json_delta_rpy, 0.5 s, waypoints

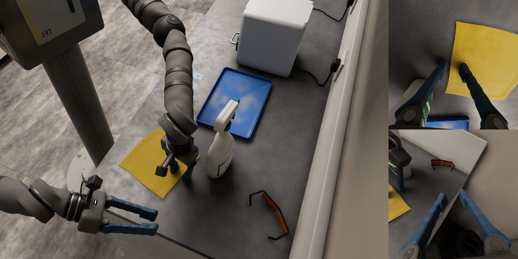R 727 -214 124, 72 58 -38, 69 -57 44, 30. L 645 -28 17, -1 0 -100, -100 -8 1, 30. Camera 974 -336 859, -39 44 -81, 74 67 1

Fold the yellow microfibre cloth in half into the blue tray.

{"right": {"position": {"x": 0.5, "y": -0.2, "z": -0.4}}, "left": {"position": {"x": -2.3, "y": 0.1, "z": -4.0}, "rotation": {"roll": 0.4, "pitch": -0.4, "yaw": 0.0}, "grip": 0.05}}
